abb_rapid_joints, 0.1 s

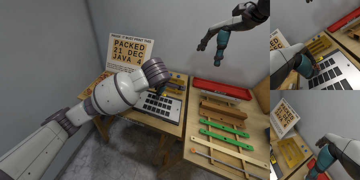R joints 88 65 -28 119 -115 95 -142, 685 -369 257, 0 0 -100, 100 0 0, 119, tips 21 -14 152, 30 130 154, 6 130 155. L joints 85 14 -60 118 28 -100 51, 626 -153 53, 0 0 -100, -92 39 0, 5, tips 23 -40 153, 24 -75 155, 9 -55 79. Torso joints 340. Base. Head -3 46. Camera 243 -4 491, 70 -3 -72, -5 -100 0
T_ROB_R: MoveAbsJ [88.0,64.6,-28.0,119.0,-115.2,94.5,-142.0], vmax, fine, tool0;
T_ROB_R: g_MoveTo 119.0;
T_ROB_R: Set_thumb [21.3,-13.5,151.9];
T_ROB_R: Set_index [30.0,129.6,153.6];
T_ROB_R: Set_middle [5.7,130.2,154.5];
T_ROB_L: MoveAbsJ [84.7,13.9,-60.1,117.9,28.4,-99.9,50.9], vmax, fine, tool0;
T_ROB_L: g_MoveTo 4.8;
T_ROB_L: Set_thumb [22.5,-40.3,153.4];
T_ROB_L: Set_index [24.2,-75.4,154.8];
T_ROB_L: Set_middle [9.0,-55.4,79.3];
Set_torso [340.1];
Set_base [0.0,0.0,0.0];
Set_head [-2.8,45.8];

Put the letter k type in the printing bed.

T_ROB_R: Set_thumb [21.3,-13.4,152.0];
T_ROB_L: MoveAbsJ [85.0,14.5,-60.6,118.0,28.9,-99.2,51.0], vmax, fine, tool0;
T_ROB_L: g_MoveTo 0.0;
T_ROB_L: Set_thumb [24.4,-51.2,150.7];
T_ROB_L: Set_index [25.6,-64.9,151.3];
T_ROB_L: Set_middle [9.1,-55.4,79.1];
Set_base [0.3,0.1,0.0];
